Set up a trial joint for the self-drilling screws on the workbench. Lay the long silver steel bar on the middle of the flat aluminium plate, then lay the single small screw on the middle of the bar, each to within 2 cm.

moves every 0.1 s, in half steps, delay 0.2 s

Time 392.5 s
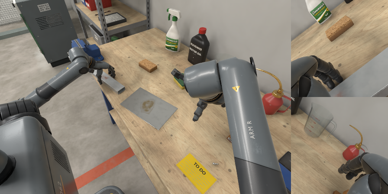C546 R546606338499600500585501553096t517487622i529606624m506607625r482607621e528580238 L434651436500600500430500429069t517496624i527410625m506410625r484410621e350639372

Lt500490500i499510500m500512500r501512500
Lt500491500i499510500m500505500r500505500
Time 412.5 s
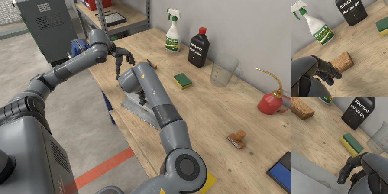C546 R496639383500600500574500567031t517513611i527577610m506544575r487540567e515594284 L465628431500600500436500423090t516507623i528400625m506400625r483400621e371622395

R531444442t500501499e531484452
R530456440
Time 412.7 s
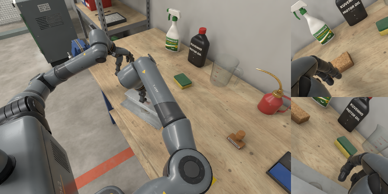C546 R498631379500600500574500567032t517513610i527579610m506544575r487540567e518591280 L465628431500600500436500423090t516507623i528400625m506400625r483400621e371622395

R524468452
R516480470
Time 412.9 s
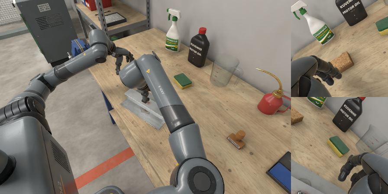C546 R502626372500600500574500567031t517514609i527579610m506544575r487540567e521590274 L465628430500600500436500423090t516507623i528400625m506400625r483400621e371623396

hold
R502500498
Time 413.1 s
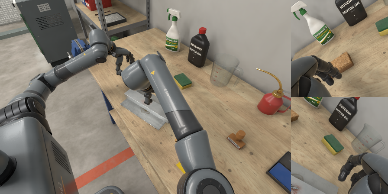C546 R504624369500600500574500567031t517514609i527579610m506544575r487540567e523589271 L465628430500600500436500423090t516507623i528400625m506400625r483400621e371623396

hold
hold
